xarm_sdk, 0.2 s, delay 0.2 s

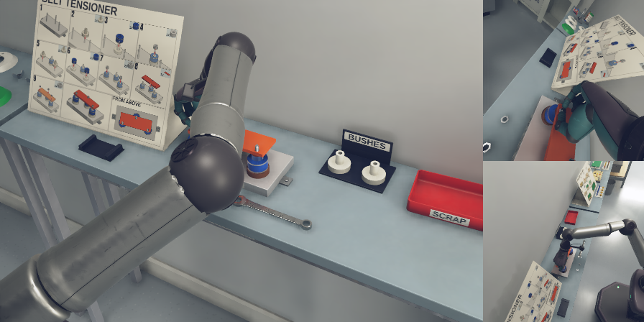R 621 80 960, 1 -1 -100, 11 99 -1, 3, tips 19 34 107, 18 57 108, 7 45 63, -10 43 56, -22 42 51. Base. Camera -100 -523 1641, 64 43 -64, 52 -85 -6
arm.set_servo_cartesian([620.9, 79.8, 960.2, -179.5, 0.4, 173.5])
arm.set_gripper_position(23)
arm.move_thumb(18.9, 33.5, 106.6)
arm.move_index(18.4, 57.1, 108.0)
arm.move_middle(6.8, 45.1, 62.8)
arm.move_ring(-10.0, 43.0, 55.8)
arm.move_little(-22.0, 41.8, 50.7)
base.move(0.0, 0.0, 0.0)

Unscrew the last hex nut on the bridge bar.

arm.set_servo_cartesian([621.9, 79.2, 958.5, -180.1, -0.2, 192.5])
arm.set_gripper_position(2)
arm.move_thumb(18.7, 44.6, 100.9)
arm.move_index(20.4, 46.8, 102.6)
arm.move_middle(6.8, 44.7, 62.8)
arm.move_ring(-10.3, 42.5, 56.0)
arm.move_little(-21.6, 41.8, 50.5)
base.move(0.1, -0.1, 0.0)
